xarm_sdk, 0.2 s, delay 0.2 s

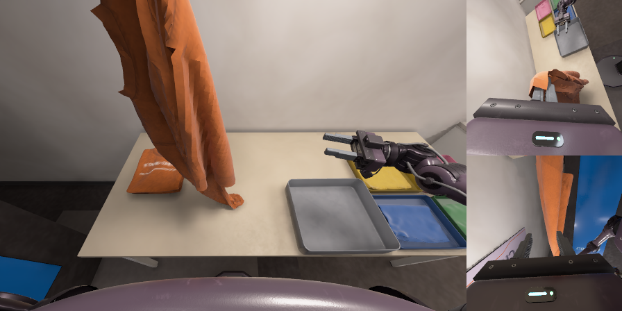R 464 -277 499, 25 97 0, -97 25 0, 50. L 492 115 904, 27 -60 -75, -82 27 -51, 3. Base. Head 0 50. Camera 133 -3 847, 64 0 -77, 0 -100 0
right.set_servo_cartesian([464.3, -277.0, 499.1, -103.8, 89.9, -28.6])
right.set_gripper_position(383)
left.set_servo_cartesian([491.6, 115.1, 904.2, -145.8, -24.6, -124.3])
left.set_gripper_position(23)
base.move(0.0, 0.0, 0.0)
head.move(0.1, 50.1)

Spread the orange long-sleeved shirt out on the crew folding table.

right.set_servo_cartesian([463.9, -276.1, 499.5, -113.6, 89.8, -38.3])
left.set_servo_cartesian([492.6, 121.5, 909.5, -145.1, -14.7, -135.6])
left.set_gripper_position(42)
base.move(0.0, 0.1, 0.0)
